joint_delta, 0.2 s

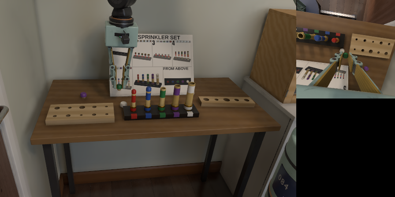R joints 32 35 98 0 45 58, 702 -417 927, 2 -1 -100, 100 0 2, 23. Torso joints 20. Base. Camera 766 509 1368, -18 -86 -48, -98 17 6

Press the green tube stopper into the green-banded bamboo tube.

R509459546498511492477 B500500500
